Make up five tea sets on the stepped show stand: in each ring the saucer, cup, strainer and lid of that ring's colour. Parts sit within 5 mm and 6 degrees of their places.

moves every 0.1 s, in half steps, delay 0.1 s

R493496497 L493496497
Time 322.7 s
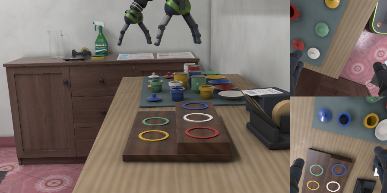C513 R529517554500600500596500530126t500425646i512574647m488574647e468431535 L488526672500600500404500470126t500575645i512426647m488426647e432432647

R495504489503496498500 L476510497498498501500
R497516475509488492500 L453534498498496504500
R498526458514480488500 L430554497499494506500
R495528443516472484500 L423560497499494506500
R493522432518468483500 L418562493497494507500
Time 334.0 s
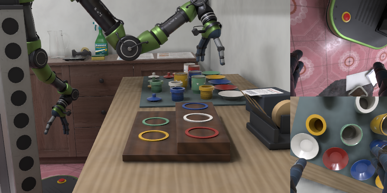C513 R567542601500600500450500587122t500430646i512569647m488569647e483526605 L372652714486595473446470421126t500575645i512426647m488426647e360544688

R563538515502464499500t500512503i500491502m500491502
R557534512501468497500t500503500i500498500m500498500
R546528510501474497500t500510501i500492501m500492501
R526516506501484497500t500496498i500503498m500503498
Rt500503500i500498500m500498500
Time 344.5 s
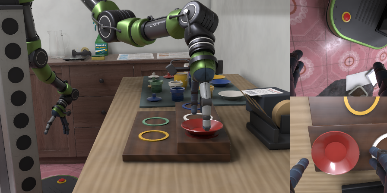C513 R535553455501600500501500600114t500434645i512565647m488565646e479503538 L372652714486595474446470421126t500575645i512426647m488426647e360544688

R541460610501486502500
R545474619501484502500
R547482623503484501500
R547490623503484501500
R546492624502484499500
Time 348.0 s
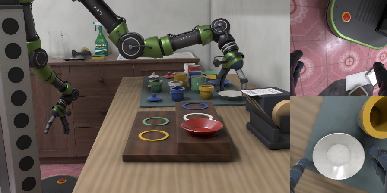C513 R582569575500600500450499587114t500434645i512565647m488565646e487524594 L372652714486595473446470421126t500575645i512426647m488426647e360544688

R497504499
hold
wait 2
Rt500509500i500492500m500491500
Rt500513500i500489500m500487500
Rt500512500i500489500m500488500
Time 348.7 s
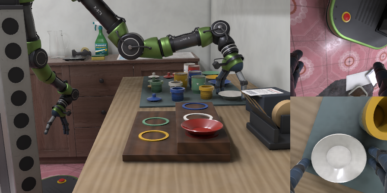C513 R582570575500600500450500587110t500436645i512563647m488563646e487524594 L372652714486595473446470421126t500575645i512426647m488426647e360544688

Rt500502500i500499500m500498500
Rt500506501i500497501m500495501
Rt500512501i500492501m500490501
Rt500516501i500489501m500487501
hold
R498486501t500516500i500488500m500485501
R497464499m500485500
R495438493i500488500
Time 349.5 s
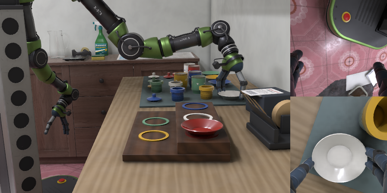C513 R582570575500600500450500587090t500447646i512554647m488554647e487524594 L372652714486595473446470421126t500575645i512426647m488426647e360544688

R491414487
R484400472
R475396456
R465408434498502501500
R456426414498504501500
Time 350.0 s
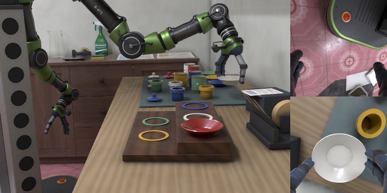C513 R580554571500600500450500587090t500447646i512553647m488554646e488523592 L372652714486595473446470421126t500575645i512426647m488426647e360544688

R449450401
R444472393500506500500
R442492390
R440502388500506500500
R442510390
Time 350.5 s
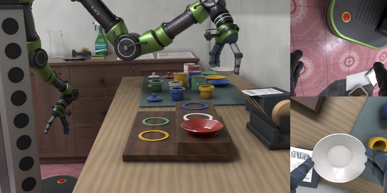C513 R570542551500600500453500588090t500447646i512553647m488554646e485524583 L372652714486595473446470421126t500575645i512426647m488426647e360544688

R442514390498504501500
R442514390498504501500
R442514390500506500500
R440514388500506500500
R440516388500506500500
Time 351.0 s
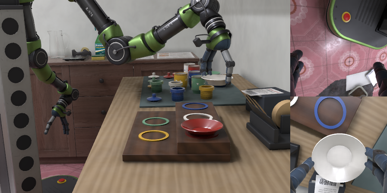C513 R557545523500600500456500590090t500447646i512553647m488554646e479526573 L372652714486595473446470421126t500575645i512426647m488426647e360544688

R440516388
R442514390499504498500
R443514391499504498500
R445512395497506499500
R450510406
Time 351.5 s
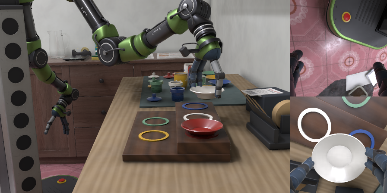C513 R544549498500600500460499591090t500447646i512553647m488554646e473525563 L372652714486595473446470421126t500575645i512426647m488426647e360544688

R459508422
R470506445500502500500
R482502471
hold
hold
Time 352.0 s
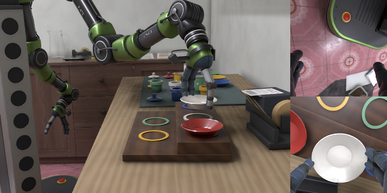C513 R537552483499600500462500592090t500447646i512553647m488553646e471523556 L372652714486595473446470421126t500575645i512426647m488426647e360544688

hold
R497518499499500498500
R497536499
R496542501
R497532499
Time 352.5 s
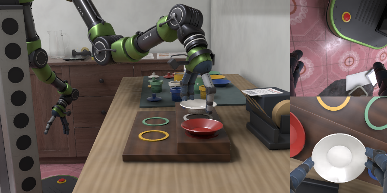C513 R536556482500600500462500592090t500447646i512553647m488553646e470524556 L372652714486595473446470421126t500575645i512426647m488426647e360544688

R497520499
R497510499
hold
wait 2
R498500501t500508500i500494500m500493500
Rt500501500i500500501m500500501
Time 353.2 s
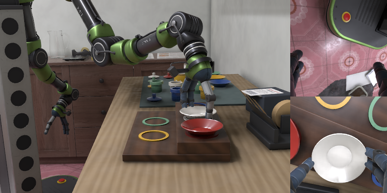C513 R536560482500600500462500592090t500447646i512553647m488553646e469525557 L372652714486595473446470421126t500575645i512426647m488426647e360544688

Rt500499500i500501500m500501500
Rt500498500i500503500m500503500
Rt500496500i500503500m500503500
Rt500491500i500508500m500508500
Rt500490500i500508500m500509500
hold
Ri500503500m500503500
hold
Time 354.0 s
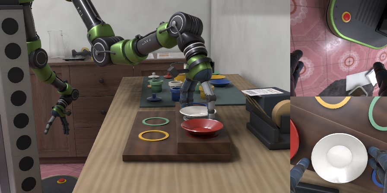C513 R536560482500600500462500592111t500436646i512563647m488564647e470525557 L372652714486595473446470421126t500575645i512426647m488426647e360544688

R498486504
R500466510
R506448530502496499500
R517440556502494499500
R525446587500490500500
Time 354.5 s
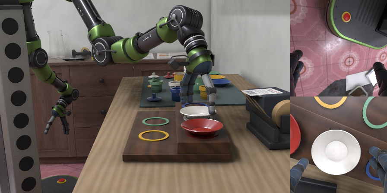C513 R537555484500600500461500592115t500434645i512565647m488565647e470525558 L372652714486595474446470421126t500575645i512426647m488426647e360544688

R533458608500488500500
R535474622500486500500
R536486628502484499500
R536494628502484499500
R538498627503484501500
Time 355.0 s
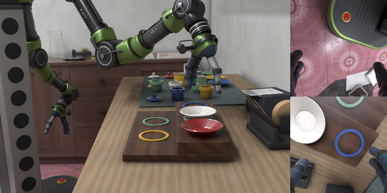C513 R545547510501600500452501588115t500434645i512565647m488565647e471529568 L372652714486595473446470421126t500575645i512426647m488426647e360544688

R538502627501486502500
R539502628500486500500
R536502628500486500500
R536500628502484499500
R538500627502484499500
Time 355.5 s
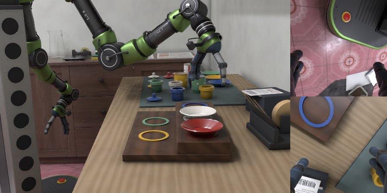C513 R554548539501600499442501581115t500434645i512565647m488565647e472532580 L372652714486595473446470421126t500575645i512426647m488426647e360544688

R536502628502484499500
R538502629501486502500
R536502628501486502500
R539502628502484499500
R538502627502484499500
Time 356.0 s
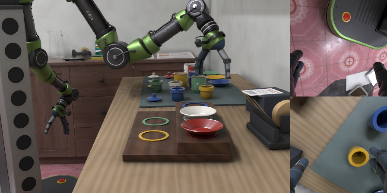C513 R563549568500600500433500574115t500434645i512565647m488565647e474532590 L372652714486595473446470421126t500575645i512426647m488426647e360544688

R538502627502484499500
R538500627500486500500
R536502628500486500500
R536500628500486500500
R539500628502484499500
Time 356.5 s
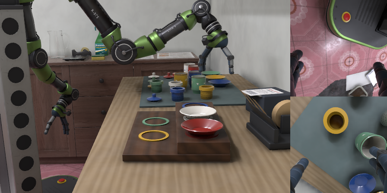C513 R570550593500600500425500567115t500434645i512565647m488565647e479530600 L372652714486595473446470421126t500575645i512426647m488426647e360544688

R538500627502484499500
R537502625502484499500
R535502622502486499500
R531500609502488499500
R525500590502490499500
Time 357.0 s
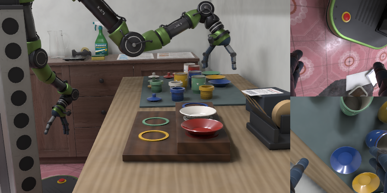C513 R580550624500600500418500557115t500434645i512565647m488565647e486524612 L372652714486595473446470421126t500575645i512426647m488426647e360544688

R517498561502492499500
R510498532
hold
R498498501
hold
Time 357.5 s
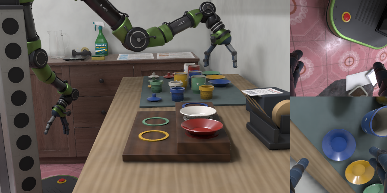C513 R583551635500600501415500553115t500434645i512565647m488565647e489519618 L372652714486595473446470421126t500575645i512426647m488426647e360544688

hold
hold
R499524498497500499500
R499550498
R496568498
R496570498
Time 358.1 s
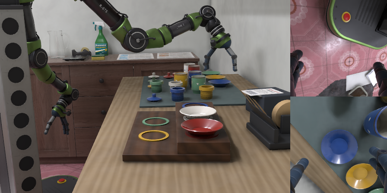C513 R583556635500600499415500553115t500434645i512565647m488565647e489520618 L372652714486595473446470421126t500575645i512426647m488426647e360544688

R496564498
R497552499
R497538499
R497526499
hold
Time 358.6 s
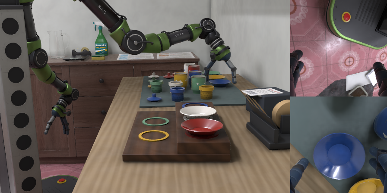C513 R583569635500600499415501553115t500434645i512565647m488565647e486522617 L372652714486595473446470421126t500575645i512426647m488426647e360544688

R499504498
hold
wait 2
Rt500509500i500493499m500492500
Rt500512500i500490499m500488500
Rt500512500i500489500m500488500
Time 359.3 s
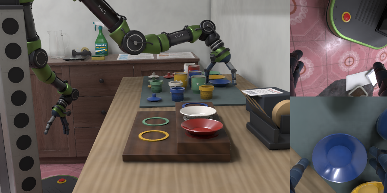C513 R583570634500600499415501553114t500434645i512564647m488565647e486522617 L372652714486595473446470421126t500575645i512426647m488426647e360544688

Rt500502500i500499500m500499500
Rt500506501i500496501m500496501
Rt500512501i500491501m500491501
Rt500516501i500487501m500487501
Rt500515500
R497486499t500516499i500487500m500486500
R497466499
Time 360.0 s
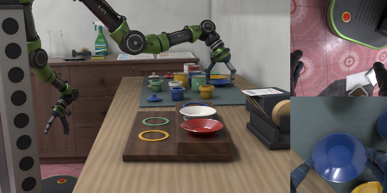C513 R583570634500600499415501553090t500447646i512554647m488554647e486522617 L372652714486595473446470421126t500575645i512426647m488426647e360544688

R499438498t500515500
R497412495t500516500m500487500
R490404475501504502500
R477410445501508502500
R466430414501512502500
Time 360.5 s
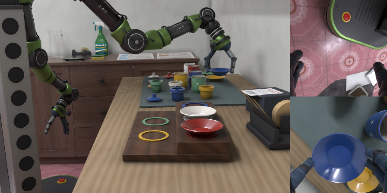C513 R582555632500600500416500554090t500447645i512553647m488553647e488521617 L372652714486595473446470421126t500575645i512426647m488426647e360544688

R457454394500516500500
R454474383500518500500t500517499i500485500m500486500
R452488380499518503500t500512499i500489500m500492500
R452496380499518503500t500509500i500492500m500495500
R452502380498518501500t500507500i500495500m500498500
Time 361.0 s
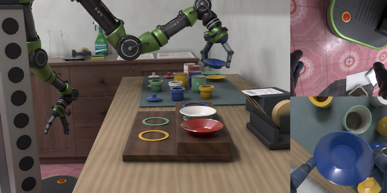C513 R573547608500600500423500564079t500451645i512548646m488546646e483526607 L372652714486595473446470421126t500575645i512426647m488426647e360544688

R452504380500518500500t500505500i500497500m500500501
R452504380500518500500t500504500
R452504380500518500500t500503500i500498500m500500501
R453504382498518501500i500498501m500499500
R453506382498518501500t500502501
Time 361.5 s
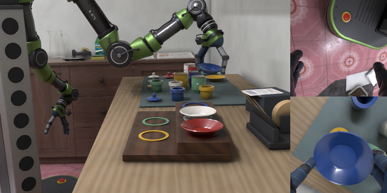C513 R564548584500600501432500573082t500450645i512549646m488549647e476532597 L372652714486595473446470421126t500575645i512426647m488426647e360544688

R453506382498518501500t500502500
R452506380498518501500i500498500m500500499
R452504380500518500500
R452504380500518500500t500502500
R452504380500518500500
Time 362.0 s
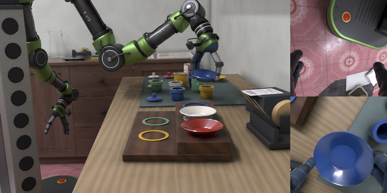C513 R553550554500600501444499583083t500450645i512550646m488549646e470534588 L372652714486595473446470421126t500575645i512426647m488426647e360544688

R452504380497518499500
R452504380497518499500
R453504385498516501500
R455504388500516500500
R460504399500514500500
